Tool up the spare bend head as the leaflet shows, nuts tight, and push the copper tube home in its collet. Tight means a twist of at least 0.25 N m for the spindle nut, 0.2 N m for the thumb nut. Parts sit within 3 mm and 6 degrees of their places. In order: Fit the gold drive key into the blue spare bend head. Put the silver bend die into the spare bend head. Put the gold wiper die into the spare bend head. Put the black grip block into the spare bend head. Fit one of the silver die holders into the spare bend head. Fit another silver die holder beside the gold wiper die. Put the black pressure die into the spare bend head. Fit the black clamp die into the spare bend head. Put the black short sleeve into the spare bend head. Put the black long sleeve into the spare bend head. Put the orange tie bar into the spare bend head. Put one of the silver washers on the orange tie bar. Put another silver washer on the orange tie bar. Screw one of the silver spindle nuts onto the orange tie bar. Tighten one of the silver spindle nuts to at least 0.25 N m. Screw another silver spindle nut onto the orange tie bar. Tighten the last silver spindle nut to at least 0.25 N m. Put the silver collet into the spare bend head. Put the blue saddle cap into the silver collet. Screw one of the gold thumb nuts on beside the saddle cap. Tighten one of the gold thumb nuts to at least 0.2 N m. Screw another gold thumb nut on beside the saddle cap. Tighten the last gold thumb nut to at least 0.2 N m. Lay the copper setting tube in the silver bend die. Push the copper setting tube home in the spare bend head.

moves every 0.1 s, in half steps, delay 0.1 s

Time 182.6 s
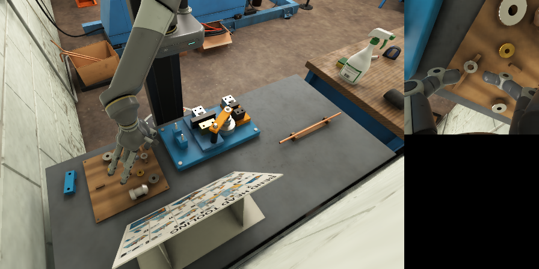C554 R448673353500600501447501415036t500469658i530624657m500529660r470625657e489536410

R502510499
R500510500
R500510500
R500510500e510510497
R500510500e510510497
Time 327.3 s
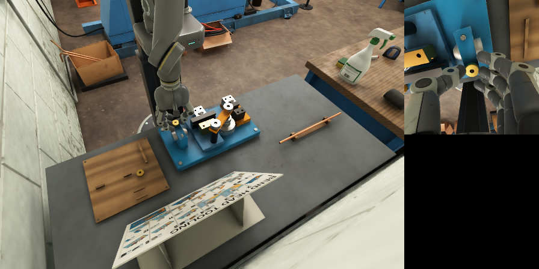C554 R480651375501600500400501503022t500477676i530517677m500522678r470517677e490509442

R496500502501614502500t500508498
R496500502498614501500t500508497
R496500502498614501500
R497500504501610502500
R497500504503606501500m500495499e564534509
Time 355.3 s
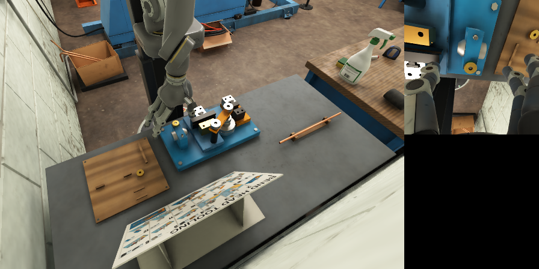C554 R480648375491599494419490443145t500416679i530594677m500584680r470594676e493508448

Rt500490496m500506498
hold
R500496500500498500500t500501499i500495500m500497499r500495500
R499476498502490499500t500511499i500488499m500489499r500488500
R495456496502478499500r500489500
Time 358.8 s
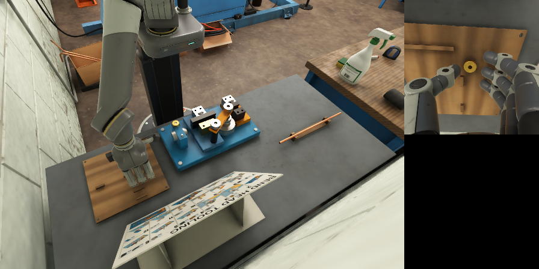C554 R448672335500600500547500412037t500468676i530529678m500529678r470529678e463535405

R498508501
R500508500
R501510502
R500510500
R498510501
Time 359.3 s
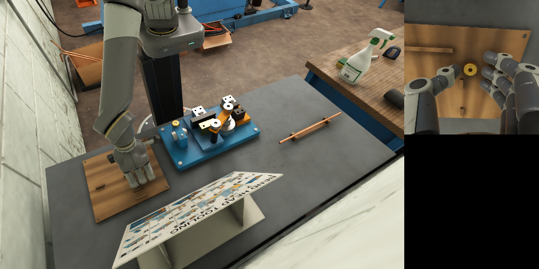C554 R448674335500600500547500412037t500468676i530529678m500529678r470529678e462537404

R498510501
R500510500
R500500500
hold
hold
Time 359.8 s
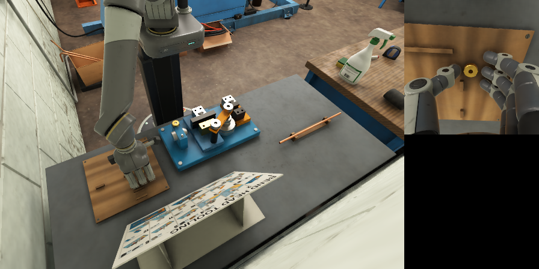C554 R448675335500600500547500412037t500468676i530529678m500529678r470529678e462537404

Rt500501499
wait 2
Rt500501500i500499500m500499500r500499500
Rt500509500i500491500m500491500r500490500
Rt500503500i500499500m500498500r500498500
Rt500500501i500500501r500499500
Rt500504500i500496500m500495500r500495500
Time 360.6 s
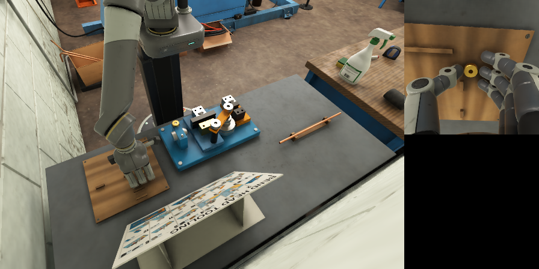C554 R448675335500600500547500412027t500473676i530525678m500524678r470524678e462537404

Ri500495500m500496500r500495500
Rt500505500i500495500m500495500r500495500
Rt500504498i500498499m500498499r500498499
Rt500513495i500494498m500493498r500494498
Rt500521491i500491496m500488496r500491496
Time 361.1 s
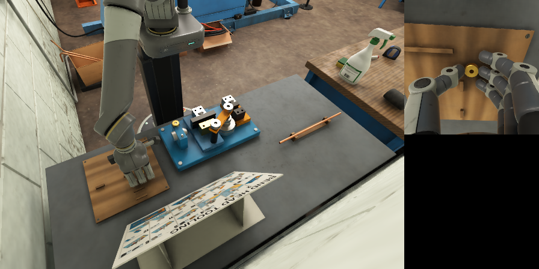C554 R448675335500600500547500412023t500476676i530520678m500523678r470519678e462537404

R507492505500496500500t500518493
R517482511500490500500i500495499m500484495r500495499
R529468521500480500500t500508497i500499500r500499500
R542454532500470500500t500502500i500503502m500484495r500503502
R557442540500458500500t500500501i500505502m500488497r500505502
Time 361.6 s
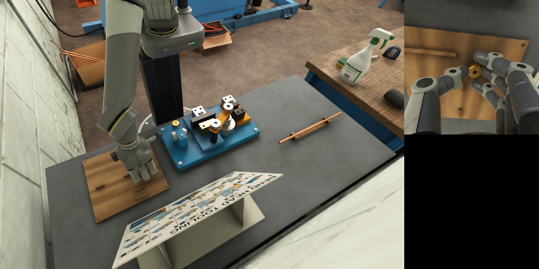C554 R452670338500600500557500418021t500483673i530512675m500527679r470511675e464530409

R565434547502448499500m500486495r500504501
R569430549503442501500t500504499i500501501m500487496r500501501
R569428549503438501500t500507498i500499500m500487496r500499500
R569428549502434499500t500509497r500498500
R566430549502436499500
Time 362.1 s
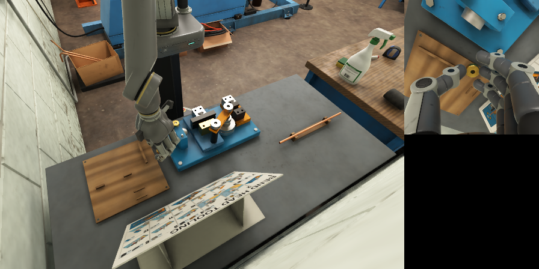C554 R471651351500600500591500459022t500479676i530516677m500524678r470514677e466514426

R563438546500438500500t500507498m500489497
R561452542502442499500t500506498m500490497r500501500
R546482532503452501500t500505498
R527520517503462501500i500501500m500491497
R514538509502472499500t500504498m500489497
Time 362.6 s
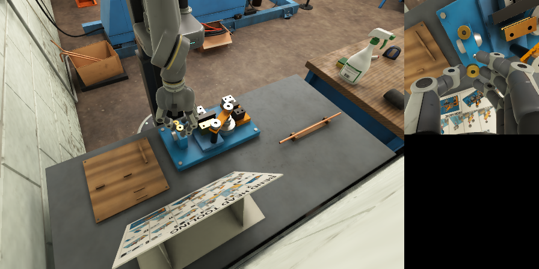C554 R485640362500600499599500512022t500479676i530515677m500524679r470514676e467508435

R503534501502484499500t500505499
R501520502
R500508500
Rt500503499i500502501m500492498r500502501
Rt500502499m500493498
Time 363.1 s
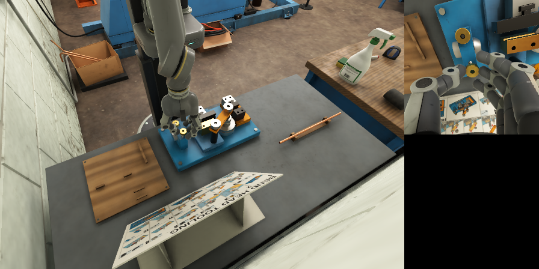C554 R487647362500600501598500522022t500478676i530516677m500523679r470514676e467510432

Rr500502501
R498502501
R496506500499498498500
R494510501t500504499
R494510501
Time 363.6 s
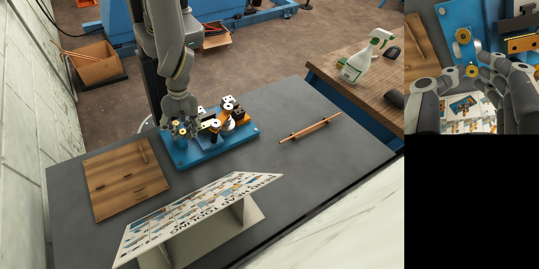C554 R486648362501600500597499523023t500476676i530518677m500523679r470516677e466510431

R496510500
R498508501
R500508500
R500508500
R500508500
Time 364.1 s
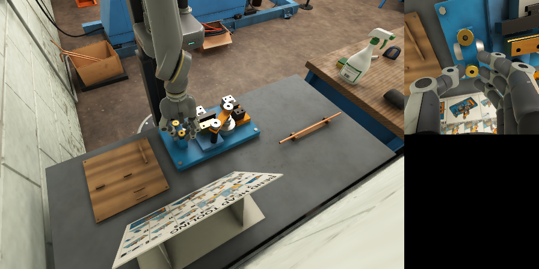C554 R485650362501600500597499523023t500477676i530518677m500523679r470516677e466511430

R499506498
R498506501m500492498
R500498500t500504499
hold
hold
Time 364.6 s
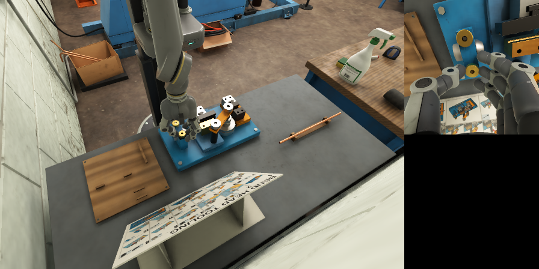C554 R485650362501600500597499523022t500477676i530518677m500523679r470516677e466511430

hold
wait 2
R497500499500512500500
R497500499500530500500
R499500498500562500500
R499500498500590500500i500499500m500493498
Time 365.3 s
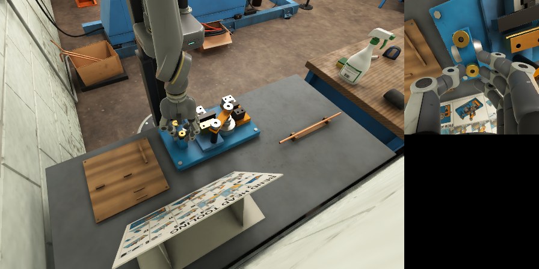C554 R485650363501600500600499497022t500477676i530518677m500523679r470516677e468511430

R500500500500602500500t500505499m500492498r500499500
R499500498500606500500t500505498
R499500498501606502500
R499500498501604502500t500504499m500493498
R499500498500604500500i500501500r500501500
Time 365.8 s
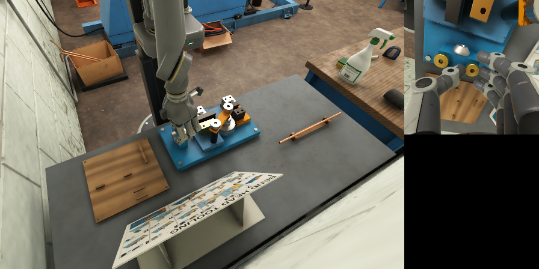C554 R486651363500600500551500414022t500477676i530517677m500523679r470515677e477511432

R499500498500604500500m500493498
R499500498501604502500
R499502498501604502500
R500502500500606500500t500505498
R499500498500606500500m500495498
